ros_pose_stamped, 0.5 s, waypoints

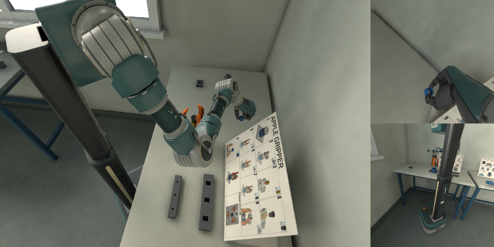R 532 -197 915, 1 0 -100, 85 -53 1, 10, tips 15 27 124, 16 60 125, 6 45 62, -10 43 56, -22 42 50. Base. Camera -13 -571 1653, 32 52 -79, 85 -53 -1
pose: {position: {x: 0.5316, y: -0.1974, z: 0.9147}, orientation: {x: 0.875, y: 0.485, z: 0.003, w: 0.003}}
gripper: {position: 0.0104}
thumb: {thumb_x: 0.0148, thumb_y: 0.0267, thumb_z: 0.1244}
index: {index_x: 0.0156, index_y: 0.0595, index_z: 0.1255}
middle: {middle_x: 0.0061, middle_y: 0.0447, middle_z: 0.0623}
ring: {ring_x: -0.0100, ring_y: 0.0432, ring_z: 0.0555}
little: {little_x: -0.0219, little_y: 0.0416, little_z: 0.0505}
base: {forward: 0.0000, left: 0.0000, turn_left: 0.000}

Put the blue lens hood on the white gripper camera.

pose: {position: {x: 0.4089, y: -0.1614, z: 0.9851}, orientation: {x: 0.902, y: 0.433, z: -0.003, w: 0.002}}
gripper: {position: 0.0000}
thumb: {thumb_x: 0.0159, thumb_y: 0.0370, thumb_z: 0.1223}
index: {index_x: 0.0170, index_y: 0.0496, index_z: 0.1224}
middle: {middle_x: 0.0061, middle_y: 0.0447, middle_z: 0.0622}
ring: {ring_x: -0.0102, ring_y: 0.0435, ring_z: 0.0554}
little: {little_x: -0.0215, little_y: 0.0416, little_z: 0.0504}
base: {forward: 0.0001, left: 0.0000, turn_left: 0.000}
